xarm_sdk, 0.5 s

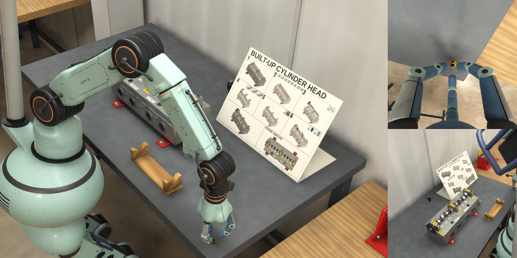R 158 -511 860, 0 0 -100, -16 -99 0, 23, tips 0 -20 146, 17 10 146, -17 10 147. Base. Camera -476 -1208 1988, 49 61 -62, 79 -62 1
arm.set_servo_cartesian([157.7, -510.5, 860.0, 180.0, -0.3, -9.1])
arm.set_gripper_position(139)
arm.move_thumb(0.0, -19.5, 146.3)
arm.move_index(16.8, 9.7, 146.3)
arm.move_middle(-17.3, 10.0, 146.8)
base.move(0.0, 0.0, 0.0)

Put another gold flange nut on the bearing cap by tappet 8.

arm.set_servo_cartesian([157.7, -511.8, 835.8, 179.9, -0.3, -9.1])
arm.set_gripper_position(85)
arm.move_thumb(0.0, -14.8, 144.5)
arm.move_index(11.1, 6.7, 143.5)
arm.move_middle(-9.8, 5.6, 143.4)
